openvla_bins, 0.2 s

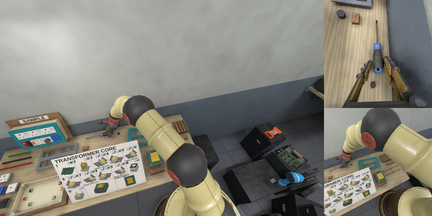R -400 186 1028, -43 56 71, -26 -83 49, 41. Base. Camera 1687, 1 -66 -75

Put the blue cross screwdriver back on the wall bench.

129 128 127 128 128 128 80 128 128 128
